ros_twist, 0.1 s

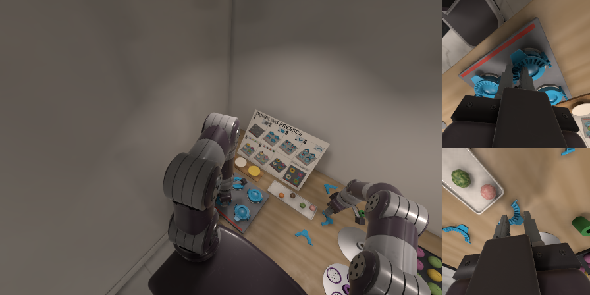R 575 -150 52, 0 0 -100, 88 -47 0, 30. L 285 269 70, 0 -3 -100, 70 72 -2, 17. Base. Camera 3 51 876, 50 42 -76, 65 -76 0

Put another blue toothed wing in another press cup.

right_twist: {linear: {x: -0.008, y: -0.004, z: -0.076}, angular: {x: 0.00, y: 0.00, z: 0.00}}
right_gripper: {position: 0.030}
left_twist: {linear: {x: 0.003, y: -0.004, z: -0.021}, angular: {x: -0.14, y: 0.01, z: -0.01}}
left_gripper: {position: 0.008}
cmd_vel: {linear: {x: 0.000, y: 0.000}, angular: {z: 0.00}}
